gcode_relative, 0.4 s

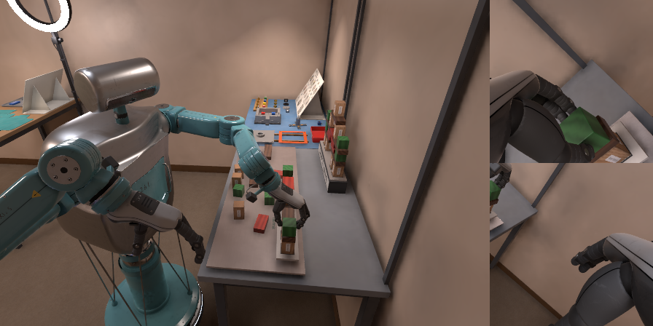R 453 -371 332, 0 0 -100, 98 20 0, 96, tips 15 -12 123, 21 106 124, 4 106 125. L 638 -41 147, 0 1 -100, -99 -16 0, 37, tips 15 -22 124, 21 -74 126, 4 -74 126. Base. Camera 698 -674 729, -25 82 -51, 96 28 -3

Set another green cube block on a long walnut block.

T2 G91 G1 X-0.3 Y0.6 Z8.4 A0.0 B0.0 C0.0 S46.2
T2 M100 (thumb) -0.1 7.5 0.2
T2 M100 (index) 0.1 -6.6 -0.2
T2 M100 (middle) 0.0 -5.8 -0.2
